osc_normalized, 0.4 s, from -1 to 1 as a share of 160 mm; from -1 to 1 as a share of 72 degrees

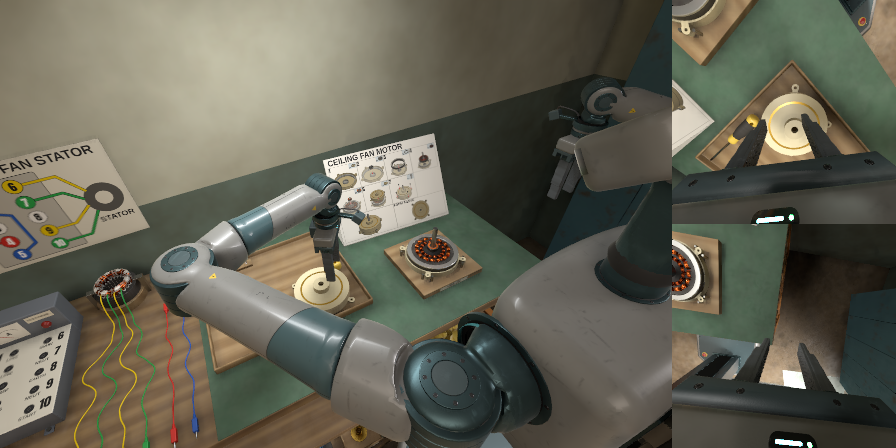R 398 -469 223, 0 0 -100, 0 -100 0, 52. L 559 176 105, 0 -1 -100, -82 58 -1, 64. Base. Camera -31 391 775, 72 -29 -63, -43 -90 -8

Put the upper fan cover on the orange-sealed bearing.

[0.000, 0.000, 0.000, 0.000, 0.000, 0.000, 0.19, 0.023, 0.170, -0.056, 0.000, 0.000, 0.000, 0.00, 0.000, 0.000, 0.000]
